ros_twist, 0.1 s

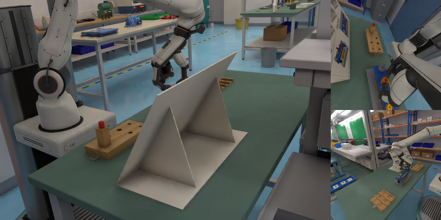R 430 261 98, 12 12 -99, -63 -76 -17, 7, tips 26 46 155, 26 85 157, 9 64 89, -14 61 79, -31 60 72. Base. Camera 1080 -646 465, -57 73 -37, 81 59 -7

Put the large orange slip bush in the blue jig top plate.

twist: {linear: {x: 0.003, y: 0.004, z: -0.016}, angular: {x: 0.04, y: -0.01, z: 0.00}}
gripper: {position: 0.000}
thumb: {thumb_x: 0.000, thumb_y: 0.000, thumb_z: 0.000}
index: {index_x: 0.000, index_y: 0.000, index_z: 0.000}
middle: {middle_x: 0.000, middle_y: 0.000, middle_z: 0.000}
ring: {ring_x: 0.000, ring_y: 0.000, ring_z: 0.000}
little: {little_x: 0.000, little_y: 0.000, little_z: 0.000}
cmd_vel: {linear: {x: 0.000, y: 0.000}, angular: {z: 0.00}}
